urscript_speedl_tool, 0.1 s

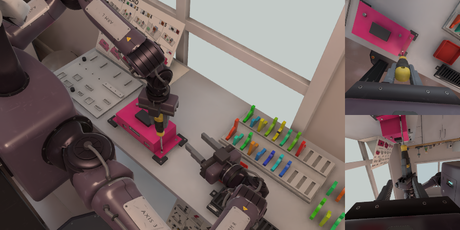R 69 801 553, -62 6 78, -78 -4 -62, 50. L -43 842 661, 0 100 0, 94 0 -33, 31. Base. Camera 1038, 0 77 63, 100 0 0

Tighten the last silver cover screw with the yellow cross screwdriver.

speedl(in_tool([0.000, 0.000, 0.000, 0.00, 0.00, 0.00]), a=5) # right
rq_move(138) # right
speedl(in_tool([0.002, 0.012, 0.004, 0.01, -0.01, -2.12]), a=5) # left
rq_move(255) # left
set_base([0.000, 0.000, 0.00])
